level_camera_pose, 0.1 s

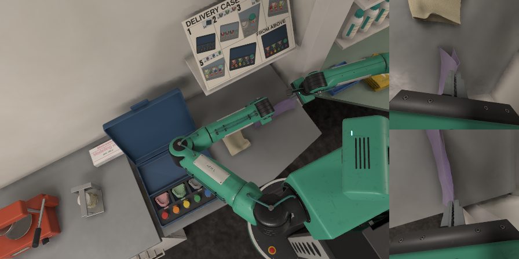R 307 1249 648, -24 95 19, -42 -28 86, 2. L 139 1248 568, 1 95 31, -41 -28 87, 2. Base. Camera 1365, -13 92 37, 99 14 0
R577812412476595519458472586002 L535812392501595531459472587002 B500500500

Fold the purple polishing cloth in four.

R573809415472593525460465584001 L531809395498593537460465585002
